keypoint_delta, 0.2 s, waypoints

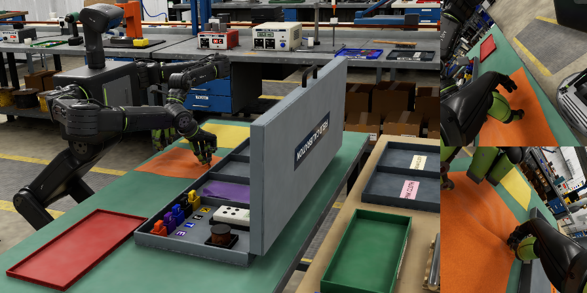R -83 661 1677, 17 98 -4, 44 -4 90, 0, tips 17 50 120, 24 55 124, 6 51 122, -10 41 57, -22 41 52. L -223 623 1775, -1 100 -2, 45 2 89, 50, tips 15 -14 125, 23 -79 126, 6 -79 125, -10 -40 66, -21 -39 60. Base. Camera 679, -2 34 94, 100 5 0

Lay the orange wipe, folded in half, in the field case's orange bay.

R500491500500500500500500500t502515493i497487495m499493496r500501499l500500500 L500500500498500496502500504t500500500i500500500m500500500r500500499l500500499 B500500500
